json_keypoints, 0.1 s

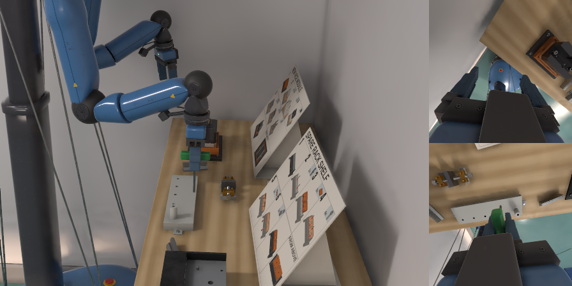R 431 -300 1022, -1 0 -100, 2 -100 0, 22. L 294 333 1051, 11 6 -99, 47 -88 0, 94. Base. Camera 499 -1695 1700, -1 92 -40, 100 3 4
{"right": {"points": [432.6, -299.9, 1142.0, 430.9, -278.7, 1022.0, 431.7, -320.5, 1021.9]}, "left": {"points": [280.7, 326.1, 1170.0, 321.1, 283.2, 1050.9, 267.5, 383.8, 1051.1]}, "base": [0.0, 0.0, 0.000]}

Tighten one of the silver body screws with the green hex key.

{"right": {"points": [461.3, -259.9, 1142.7, 459.3, -249.0, 1022.8, 461.6, -268.9, 1022.6]}, "left": {"points": [280.9, 326.3, 1169.9, 321.2, 283.3, 1050.9, 267.6, 383.9, 1051.0]}, "base": [0.0, -0.1, 0.000]}
